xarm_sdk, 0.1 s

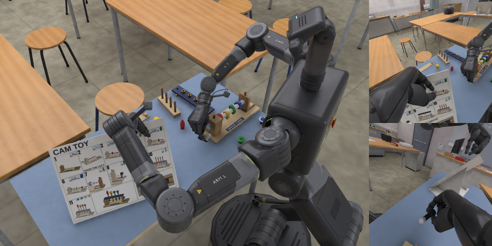R 355 24 821, -33 22 -92, 10 97 20, 0, tips -1 44 118, 20 58 124, 7 45 63, -10 43 56, -22 42 51. L 455 268 1010, -31 -37 -88, -83 55 6, 0, tips 15 -38 125, 16 -56 125, 6 -44 75, -10 -40 66, -21 -39 60. Base. Camera -93 866 1878, 38 -59 -72, -84 -54 0
right.set_servo_cartesian([355.0, 23.6, 821.1, 167.5, -20.1, 178.5])
right.set_gripper_position(0)
right.move_thumb(-1.1, 43.6, 118.3)
right.move_index(20.1, 57.7, 124.0)
right.move_middle(6.9, 44.8, 62.7)
right.move_ring(-9.9, 43.0, 55.9)
right.move_little(-21.7, 41.5, 50.8)
left.set_servo_cartesian([454.8, 267.5, 1010.2, 176.0, -28.2, -121.3])
left.set_gripper_position(0)
left.move_thumb(14.5, -37.7, 124.6)
left.move_index(16.2, -55.6, 125.3)
left.move_middle(6.5, -43.5, 74.5)
left.move_ring(-9.7, -40.3, 65.9)
left.move_little(-21.3, -38.9, 59.8)
base.move(0.0, 0.0, 0.0)

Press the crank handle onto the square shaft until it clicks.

right.set_servo_cartesian([359.4, -23.7, 832.9, 163.5, -14.0, 185.7])
right.move_thumb(16.9, 63.6, 110.3)
right.move_index(21.1, 31.7, 110.0)
right.move_middle(6.9, 44.8, 62.6)
right.move_ring(-10.1, 43.3, 55.7)
right.move_little(-21.3, 41.5, 50.7)
left.set_servo_cartesian([416.3, 238.8, 989.6, 173.3, -32.2, -116.5])
left.set_gripper_position(2)
left.move_thumb(14.5, -37.8, 124.6)
left.move_index(15.8, -54.8, 125.4)
left.move_middle(6.5, -43.5, 74.6)
left.move_ring(-9.7, -40.5, 66.4)
left.move_little(-20.9, -39.0, 60.0)
base.move(0.0, 0.1, 0.0)
